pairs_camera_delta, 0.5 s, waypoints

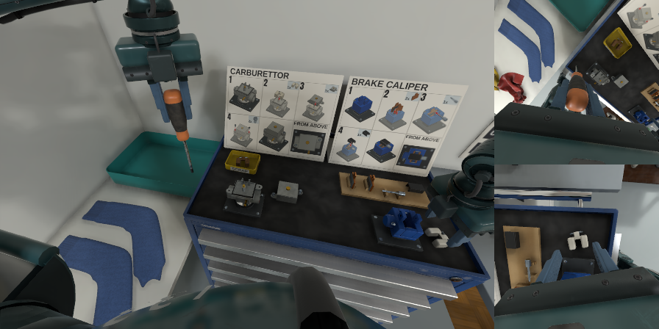R 431 138 458, 25 68 69, 5 70 -71, 59. L -129 -95 383, -1 70 71, 96 -19 20, 29. Base. Head 15 44. Camera 472, 0 -72 -70

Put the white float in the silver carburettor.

R: position x=+7 y=+10 z=+7 rotation rx=-0.2 ry=+1.4 rz=+0.7 grip=-5 | L: position x=+0 y=+0 z=+0 grip=-29 | base forward=+0 left=+0 turn_left=+0.0
